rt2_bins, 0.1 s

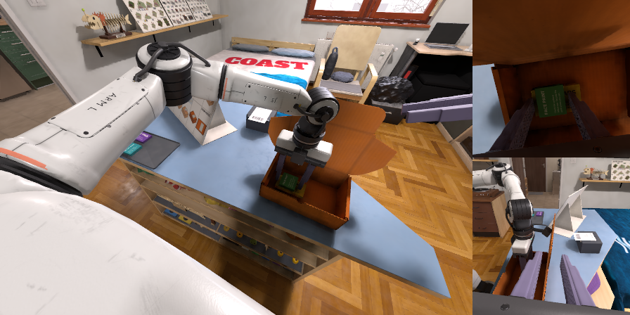R 600 -152 284, -5 91 -41, 99 0 -11, 34. L 495 33 43, 0 0 -100, -1 -100 0, 63. Base. Head 28 46. Camera 141 38 471, 61 33 -72, 47 -88 0

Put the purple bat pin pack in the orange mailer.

0 128 128 128 128 128 128 187 128 128 130 128 128 128 134 128 128 128 128 128
